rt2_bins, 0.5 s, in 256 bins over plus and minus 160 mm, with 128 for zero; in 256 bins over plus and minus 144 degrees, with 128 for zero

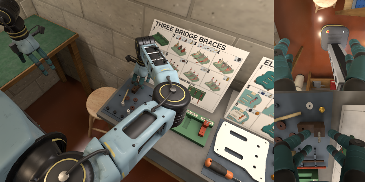R 563 -107 908, 0 0 -100, 100 -2 0, 32, tips 19 -24 131, 19 24 131, -19 24 131, -19 -24 131. L 318 250 1047, 0 0 -100, 0 -100 0, 112, tips 19 66 131, 19 -66 131, -19 -66 131, -19 66 131. Base. Camera 93 -344 1553, 51 29 -81, 52 -86 2

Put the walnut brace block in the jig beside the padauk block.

0 128 128 124 128 128 128 182 128 128 128 128 128 128 128 128 128 128 128 128 128 128 128 128 128 128 0 128 128 128 128 128 128 128 128 128 128 128 128 128 128 128
